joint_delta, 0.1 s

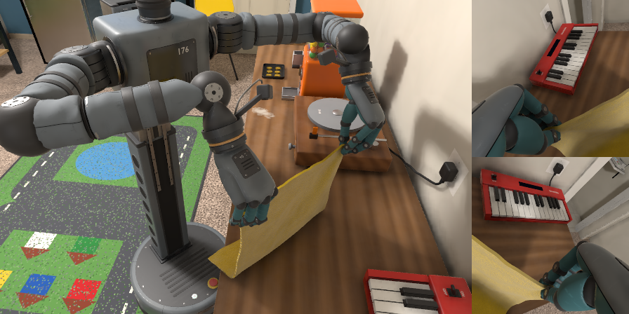R joints 102 35 -90 105 72 -82 69, 487 -65 243, -11 -1 -99, 99 4 -11, 0, tips 13 41 125, 23 51 126, 4 52 126, -13 47 122, -28 49 109. L joints 88 67 -74 110 80 -72 51, 476 215 244, -10 -26 -96, -99 -2 11, 0, tips 15 -41 125, 23 -52 126, 4 -52 126, -12 -47 121, -27 -49 110. Torso joints 741. Camera 773 -328 697, -60 48 -65, 62 78 1

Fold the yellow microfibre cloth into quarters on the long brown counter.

R461483481454450546487500t505530487i496483493m501491495r500500500l500500500 L470473476454459555490500t504472487i496517493m501509496r500500500l500500500
